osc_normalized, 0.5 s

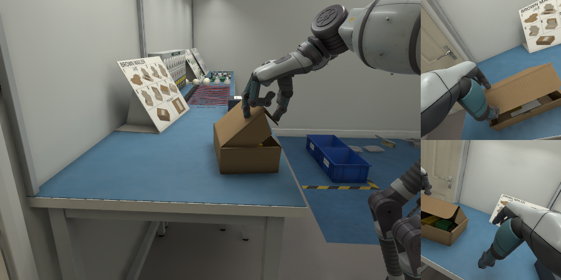R 611 -99 152, 38 35 -86, 90 8 43, 70, tips 21 -3 154, 22 121 155, 8 54 91. L 655 252 154, 13 -12 -98, -98 -17 -11, 36, tips 21 -21 153, 21 -101 155, 9 -54 91. Base. Camera 740 998 332, 7 -94 -32, -100 -7 0

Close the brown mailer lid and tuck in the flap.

[-0.208, -0.676, -0.093, -0.118, -0.418, -0.182, -0.02, 0.002, 0.036, -0.007, 0.001, -0.045, -0.003, 0.000, -0.001, 0.010, -0.049, -0.005, -0.170, 0.039, -0.467, 0.002, 0.77, 0.003, -0.028, 0.001, 0.004, 0.024, 0.000, 0.000, 0.000, -0.015, 0.000, 0.000, 0.000]
